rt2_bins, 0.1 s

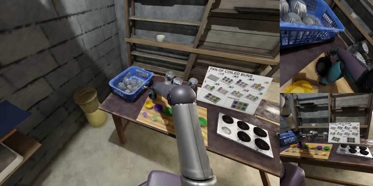R 692 324 37, 0 0 -100, 94 33 0, 91, tips 15 -6 124, 24 100 125, 6 99 125, -10 41 66, -21 39 59. Camera 19 185 743, 66 26 -71, 36 -93 0

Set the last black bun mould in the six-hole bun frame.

0 128 128 128 128 128 128 75 128 128 128 128 128 128 128 128 128 128 128 128 128 128 128
